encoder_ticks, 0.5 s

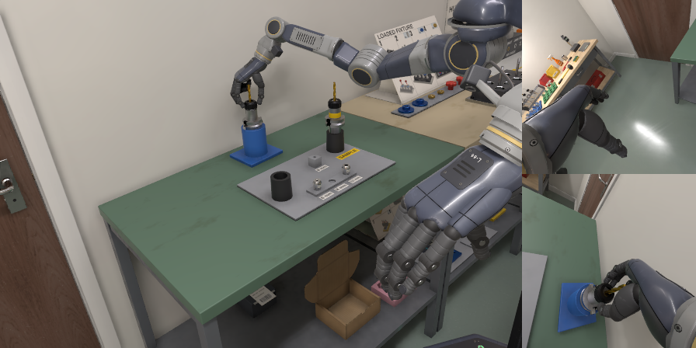R joints 62 78 -27 30 53 -77 -44, 524 -670 192, 0 0 -100, 100 -7 0, 39, tips 15 17 124, 23 71 126, 6 72 125, -10 40 66, -21 39 60. L joints 44 70 -28 98 46 -116 13, 504 318 328, 0 0 -100, -100 0 0, 96, tips 15 12 123, 21 -106 124, 4 -106 125, -13 -107 122, -28 -104 102. Torso joints 630. Base. Camera 743 647 660, -15 -86 -48, -97 22 -9
2751,2934,1737,2385,2654,1169,1548,39,15,17,124,23,71,126,6,72,125,-10,40,66,-21,39,60,2553,2841,1734,3165,2574,734,2200,96,15,12,123,21,-106,124,4,-106,125,-13,-107,122,-28,-104,102,630,0,0,2048

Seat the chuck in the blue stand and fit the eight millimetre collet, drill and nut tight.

2717,2824,1726,2631,2266,1156,2217,18,19,59,110,21,50,119,5,52,118,-10,40,62,-20,39,55,2553,2841,1734,3166,2573,734,2200,96,15,12,123,21,-106,124,4,-106,125,-13,-107,122,-28,-104,102,630,0,0,2048
